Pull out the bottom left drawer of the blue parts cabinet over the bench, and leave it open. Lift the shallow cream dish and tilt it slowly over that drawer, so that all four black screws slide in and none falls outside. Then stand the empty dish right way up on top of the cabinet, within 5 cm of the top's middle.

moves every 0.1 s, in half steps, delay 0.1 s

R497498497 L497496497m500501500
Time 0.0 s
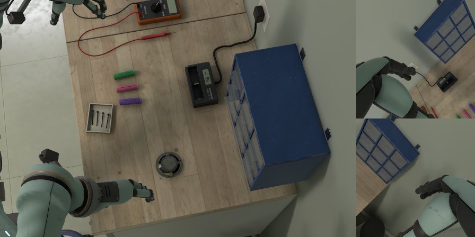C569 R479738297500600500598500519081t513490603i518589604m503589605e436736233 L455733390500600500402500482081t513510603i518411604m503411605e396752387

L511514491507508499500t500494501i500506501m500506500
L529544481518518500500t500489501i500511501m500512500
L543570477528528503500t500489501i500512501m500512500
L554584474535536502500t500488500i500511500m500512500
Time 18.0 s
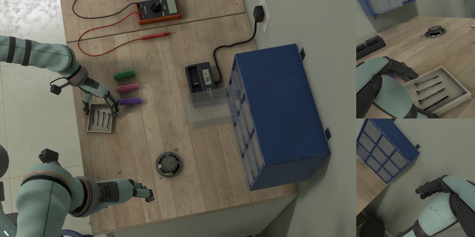C569 R479739297500600500598500519081t513490603i518589604m503589605e437736233 L449856387501587451400505506065t513498605i518421605m504420605e359791404

L497472497m500507500
L497462497t500483499i500507500m500509500
L499456496
L500460497
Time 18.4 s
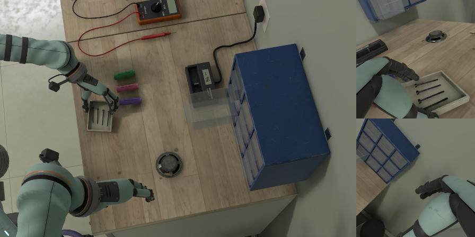C569 R479739297500600500598500519081t513490603i518589604m503589605e437736233 L449850387501587451400504506062t513496605i518425606m503419605e357790403

L499468498
L499480498
hold
hold
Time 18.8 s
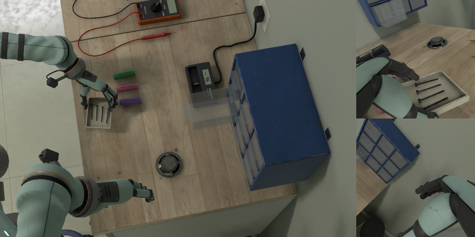C569 R479739297500600500598500519081t513490603i518589604m503589605e437736233 L449845387501587451400504506062t513496605i518425606m503419605e356789402

hold
hold
Lt499484499m501510499
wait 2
L507478499498494501500
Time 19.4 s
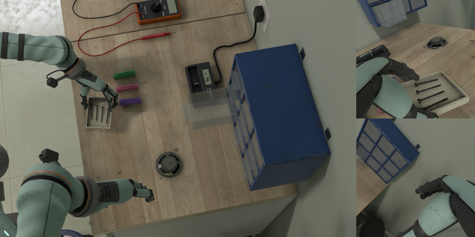C569 R479739297500600500598500519081t513490603i518589604m503589605e437736233 L449845387501587451400504506062t512496605i518425606m503419605e356789402

L517456499497486500500
L528438500496480498500
L543426501494478499500
L554424502494478499500
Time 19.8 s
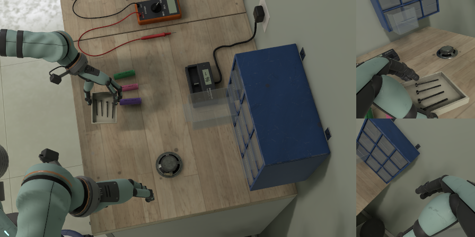C569 R479739297500600500598500518081t513490603i518589604m503589605e437736233 L455835388506586449400504495062t512496605i518425606m503419605e356788402

L559428503493476498500
L564432502495476497500
L568434501495478497500
L572438502495478497500
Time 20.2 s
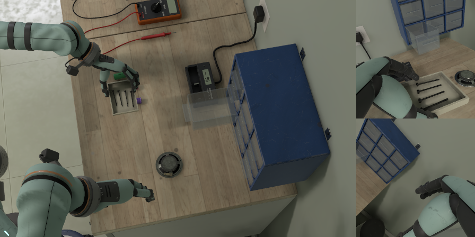C569 R479739297500600500598500519081t513490603i518589604m503589605e437736233 L469820389516584447403504477062t512496605i518425606m504419605e364785404

L575444503496478498500
L579450502496478498500
L581456503496476498500
L583464503493474498500
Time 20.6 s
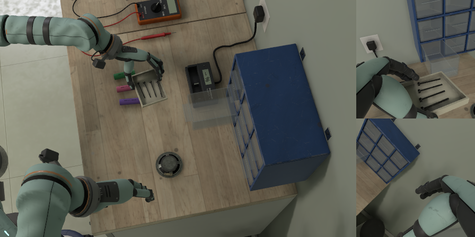C569 R479739297500600500598500518081t513490603i518589604m503589605e437736233 L487808390525581447408503461062t512496605i518425606m504419605e379785407

L585472502495474497500
L581484503497480497500e577500493
L569498502499488498500
L552506501
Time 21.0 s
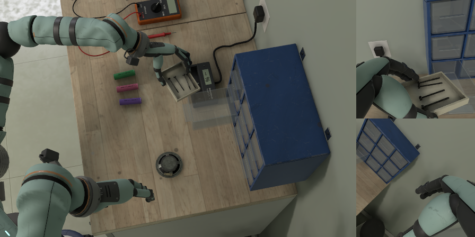C569 R479739297500600500598500519081t513490603i518589604m503589605e437736233 L506804391534579448415501447062t512496605i518425606m504419605e396785407

L537512501502496499500
L518508500
hold
hold
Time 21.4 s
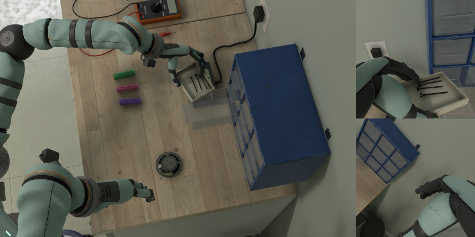C569 R479739297500600500598500518081t513490603i518589604m503589605e436736233 L513806392535579449416501445062t512496605i518425606m504419605e405786405

hold
L503490495511504507500t501484499i499506500m501510500
L509484492521510513500
L511484491524512516500
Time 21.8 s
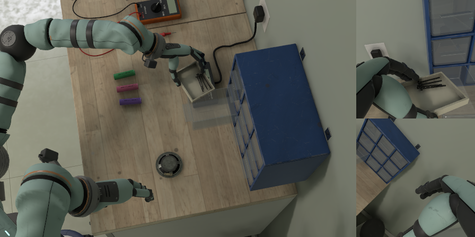C569 R478738297500600500598500518081t513490603i518589604m503589605e436736233 L514805392531583453415502447062t512496605i518425606m504419605e406786405

L512482490525512518500
L511480488527514517500
L510482487528514515500
L511484485530512514500
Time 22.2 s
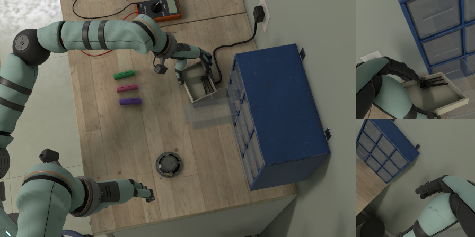C569 R479739297500600500598500519081t513490603i518589604m503589605e436736233 L516803391515593468410499456062t513496605i518425606m504419605e416783400

L511484485529514513500
L510484487529514513500
L507486486529514513500
L503488485530514511500
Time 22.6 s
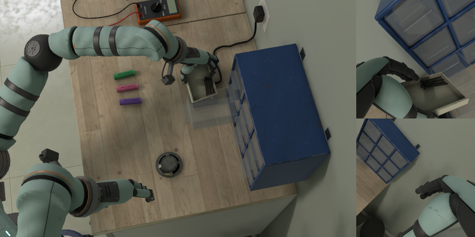C569 R479739297500600500598500518081t513490603i518589604m503589605e436736233 L519800389502599488406498466062t513496605i518425606m504419605e424780395

L502488483530514508500
L502490483530514508500e519482476
L502492483530514508500e519482476
L500490482530514508500e520496481
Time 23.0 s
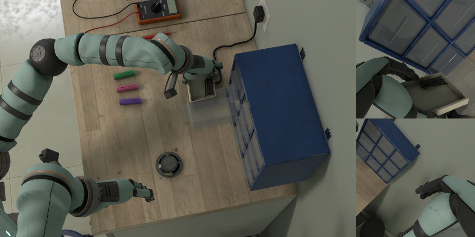C569 R479739297500600500598500519081t513490603i518589604m503589605e436736233 L519799387496600509403498475062t513496605i518425606m504419605e429776390

L499492480531514506500e517498486
L500494482531514503500e509496490
L500496482530516501500
L497496481527516501500
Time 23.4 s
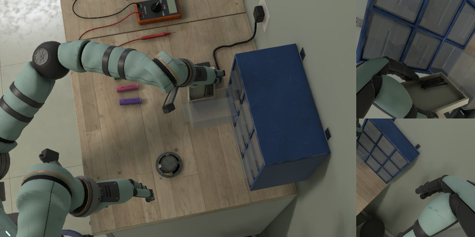C569 R479739297500600500598500519081t513490603i518589604m503589605e436736233 L520798384494593536401498487062t513496605i518425606m504419605e431775387

L497496481527516501500
L499498483526514500500
L499498483524512498500
L498498486523510499500
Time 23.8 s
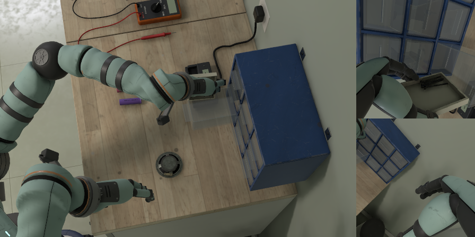C569 R479739297500600500598500519081t513490603i518589604m503589605e436736233 L520797381498585552400500498062t513496605i518425606m504419605e431775387

L500498487520508499500
L500498487520506499500
L501500486520504499500
L503500487519504497500
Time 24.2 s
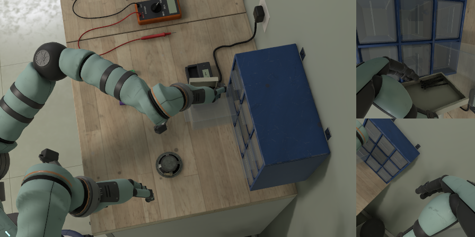C569 R479739297500600500598500519081t513490603i518589604m503589605e436736233 L521798379503574567400500505062t513496605i518425606m504419605e432775386

L503500487519504497500
L501500486520502499500
L501500486520502499500
L500500487520500499500
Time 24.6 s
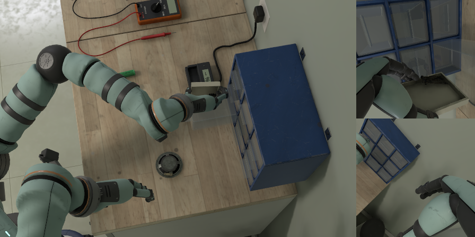C569 R479739297500600500598500519081t513490603i518589604m503589605e436736233 L522798377506563577400501507062t513496605i518425606m504419605e433775385

L498502486520500502500
L498500486520502502500
L500500487520502499500
L498502488520500499500e511498485
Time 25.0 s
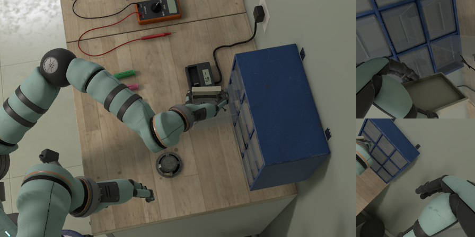C569 R479739297500600500598500519081t513490603i518589604m503589605e436736233 L522799375506552585400499508062t513496605i518425606m504419605e436775383

L497502487520500499500
L497500487518502500500
L497500487520500502500
L498502488521500501500
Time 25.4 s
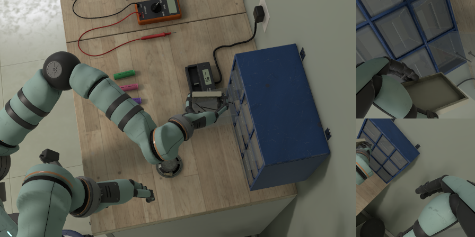C569 R479739297500600500598500518081t513490603i518589604m503589605e436736233 L522799373507539592400499509062t513496605i518425606m504419605e438775380

L498502488520500499500
hold
L497498497503500500500
hold
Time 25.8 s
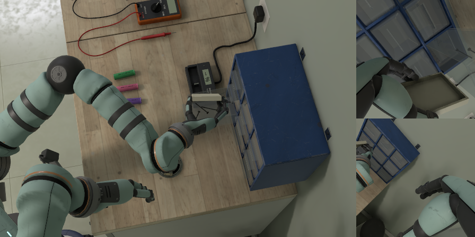C569 R479739297500600500598500518081t513490603i518589604m503589605e436736233 L522800371507526596400497508062t513496605i518425606m504419605e440775378

hold
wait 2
L489476496488496492500t499484499
L481454495473490483500
L476438494461488478500
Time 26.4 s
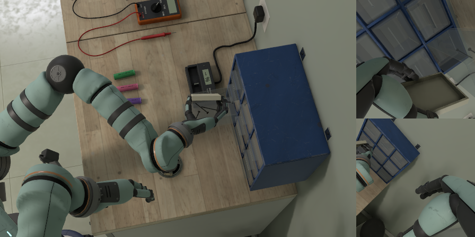C569 R479739297500600500598500519081t513490603i518589604m503589605e436736233 L522798371507530595400500507062t513496605i518425606m504419605e439775378

L475428492453486474500
L477424491451484473500
L484422490451482473500
L491426489451484473500e487472490
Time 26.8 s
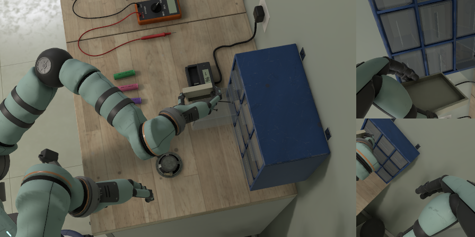C569 R478739297500600500598500519081t513490603i518589604m503589605e436736233 L517785370506559580402519493062t512496605i518425606m504418605e434769380

L495430488453484472500
L501434489453484472500
L508440488453486472500
L517448489452486470500
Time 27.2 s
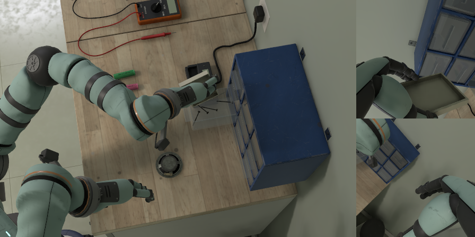C569 R479739297500600500598500519081t513490603i518589604m503589605e436736233 L516770367512583554410532470062t512496605i518425606m504418605e431763377

L524456491452484470500
L529464491453484472500
L534470490454484470500
L539480491453484469500
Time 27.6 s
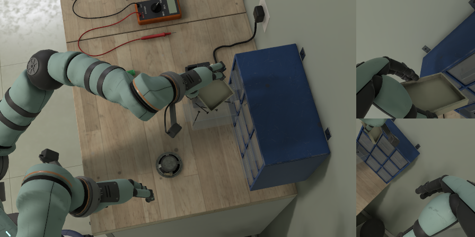C569 R479739297500600500598500519081t513490603i518589604m503589605e436736233 L521762364525593526421535450062t512496605i518425606m504418605e433762374

L543488493453484469500
L549498493453486469500
L550506495453484469500
L551512496453484469500
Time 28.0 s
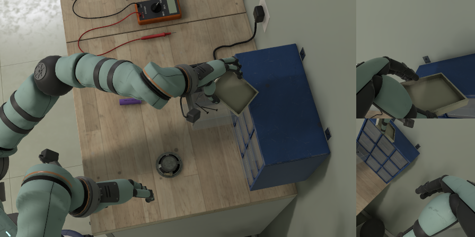C569 R479739297500600500598500519081t513490603i518589604m503589605e436736233 L534759362548588492438527426062t512496605i517425606m504418605e437764372

L553518495456486472500t501484499m500511500e519522495
L554524496468488480500
L554524496481492490500
L551526496492496496500
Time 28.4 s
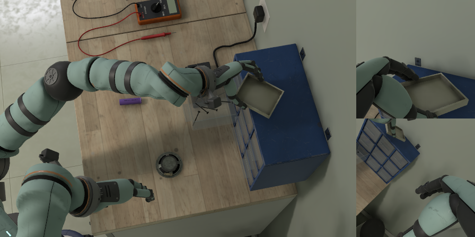C569 R479739297500600500598500518081t513490603i518589604m503589605e436736233 L547763361565571473451512414062t512496604i517425606m504418605e442768369

L541526497501498502500
L522520498505500503500
L506512498505500503500
L499510498
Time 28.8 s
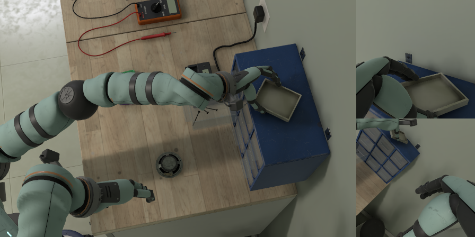C569 R479739297500600500598500519081t513490603i518589604m503589605e436736233 L557769361565570472452509412062t512496604i517425606m504419605e449772360

L495510497503500503500
L496504498
L497500497
hold
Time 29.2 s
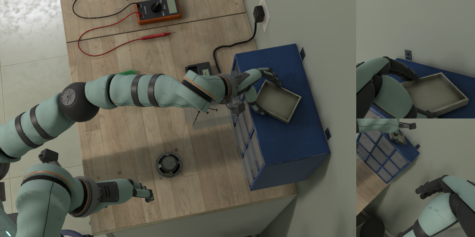C569 R479739297500600500598500519081t513490603i518589604m503589605e436736233 L557771361564572473452509412062t512496604i517425606m504419605e449773360

hold
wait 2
L495498497
L493498498
L493498498
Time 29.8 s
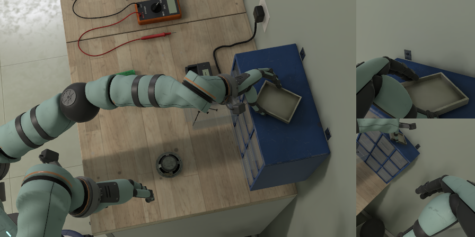C569 R479739297500600500598500519081t513490603i518589604m503589605e436736233 L557771361564572473452509413062t513496604i517425606m504419605e449773360

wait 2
Lt500488500i500504500m500508500
Lt500496500i500501500m500503500
Lt500501500i500499500m500499500
L496500498t500501500i500498500m500499500
Lt500502500i500498500m500498500
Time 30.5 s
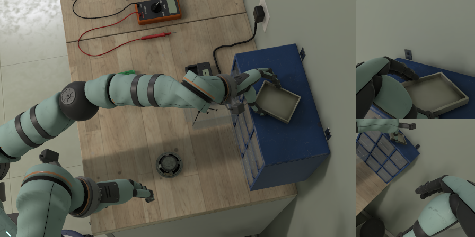C569 R479739297500600500598500519081t513490603i518589604m503589605e436736233 L556771361564572473452509413064t513497604i518424606m504417605e449773360

Lt499503500i500497500m500498500
L497498497t499508500i500493500m500495500
Lt499515497i500488498m500494500
Lt499516496i500487497m500496500
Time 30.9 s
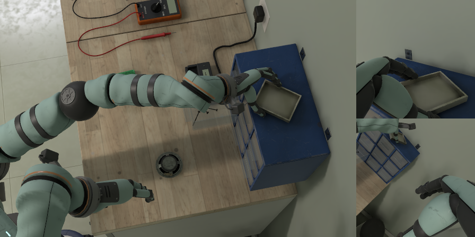C569 R479739297500600500598500519081t513490603i518589604m503589605e436736233 L556771361564572473452509413074t514502605i518419606m504413605e449773361

Lt498513496i500492498
Lt499506498i500498500
Lt500498501
Lt500495502i500502501
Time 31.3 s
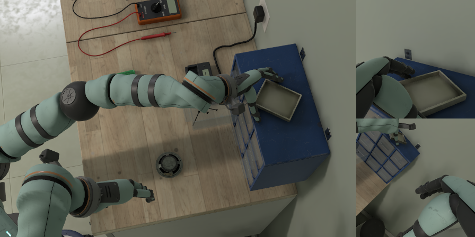C569 R479739297500600500598500518081t513490603i518589604m503589605e436736233 L557772361564572473452509413081t512516601i518409604m504410605e449773360

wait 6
Lt500499500
hold
hold
hold
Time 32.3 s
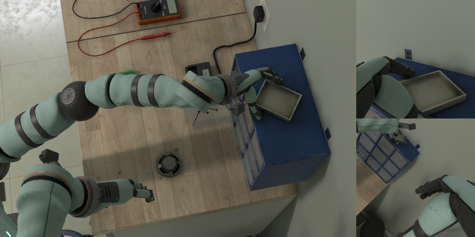C569 R479739297500600500598500519081t513490603i518589604m503589605e436736233 L556771361564572473452509413081t513511603i518411604m504410605e449773360

hold
hold
Lt500499500
Lt500498500
hold
Lt500498500
Lt500498500
Lt500497501
Lt500497501
hold
hold
hold
hold
Lt499500499
hold
Lt499500500
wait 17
L494496499
L484490503502500490500
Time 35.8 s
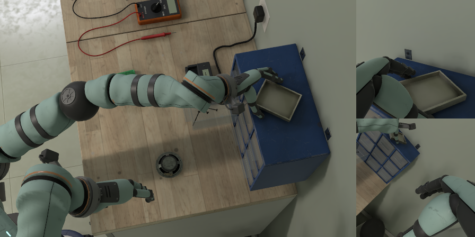C569 R479739297500600500598500519081t513490603i518589604m503589605e436736233 L556771361564572473452509413081t514505604i518411604m504410605e449773360

L468482506503500482500t499503500
L445478509503500479500t500505500
L428472508503500482500
L414468503e436482561
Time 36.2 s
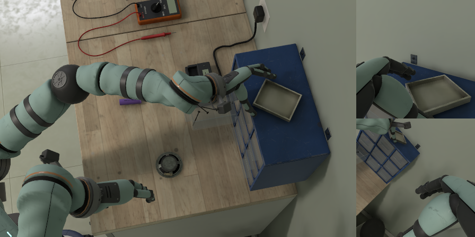C569 R479739297500600500598500519081t513490603i518589604m503589605e436736233 L550768362571565475454516413081t513508604i518411604m504410605e442772373

L406468500t500501500
L408472496
L417474494
L435480494
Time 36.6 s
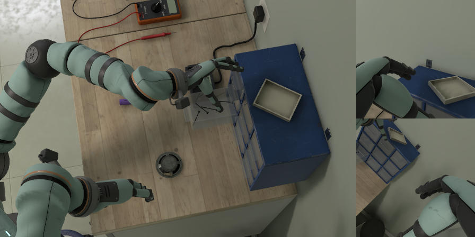C569 R478738297500600500598500519081t513490603i518589604m503589605e436736233 L534763363574562475455519413081t513510603i518411604m504410605e427769386

L454486494
L473490496
L491494495500500500500
L497496497
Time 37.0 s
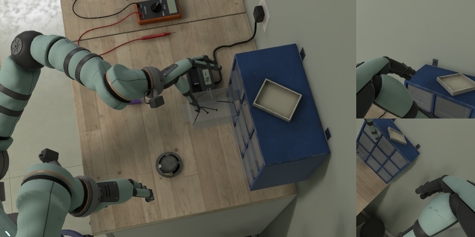C569 R479739297500600500598500519081t513490603i518589604m503589605e436736233 L521760362574562475455519413081t513511603i518411604m504410605e420768390

hold
hold
hold
L497494497
L499494496
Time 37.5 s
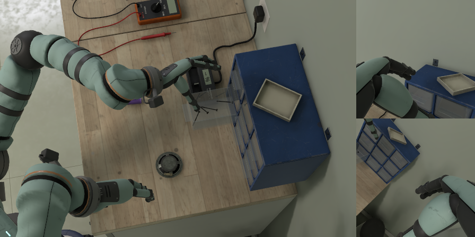C569 R479739297500600500598500519081t513490603i518589604m503589605e436736233 L521760362574562475455519413081t513511603i518411604m504410605e420768390

hold
hold
hold
hold
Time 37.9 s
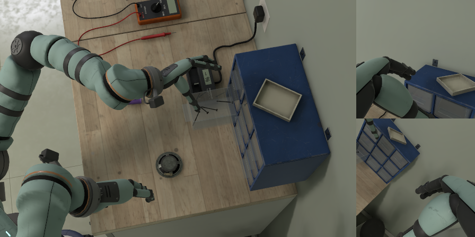C569 R479739297500600500598500519081t513490603i518589604m503589605e436736233 L521759362574562475455519413081t513511603i518411604m504410605e421768390

hold
hold
hold
hold
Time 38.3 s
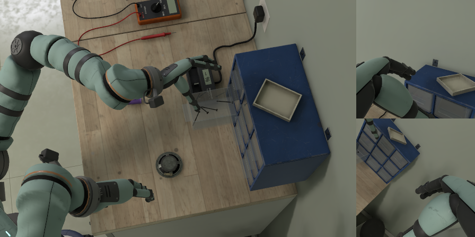C569 R479739297500600500598500519081t513490603i518589604m503589605e436736233 L521759362574562475455519413081t513511603i518411604m504410605e420768390

hold
hold
hold
hold
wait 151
done
